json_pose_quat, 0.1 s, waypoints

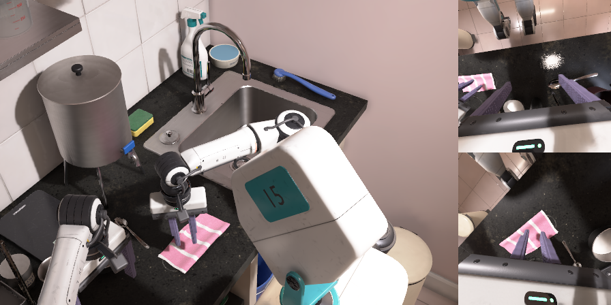R 465 -141 886, -2 -5 -100, 77 64 -5, 30. L 440 139 1026, 0 0 -100, 0 100 0, 128. Camera -92 471 1971, 41 -60 -69, -83 -55 -1
{"right": {"position": [0.465, -0.141, 0.886], "rotation": [0.002, -0.424, -0.905, 0.026], "gripper": 0.030}, "left": {"position": [0.440, 0.139, 1.026], "rotation": [0.000, 0.000, -1.000, -0.001], "gripper": 0.128}}

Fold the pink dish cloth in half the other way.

{"right": {"position": [0.468, -0.129, 0.886], "rotation": [-0.003, -0.337, -0.941, 0.027]}, "left": {"position": [0.440, 0.138, 1.027], "rotation": [0.000, 0.000, -1.000, 0.000]}}
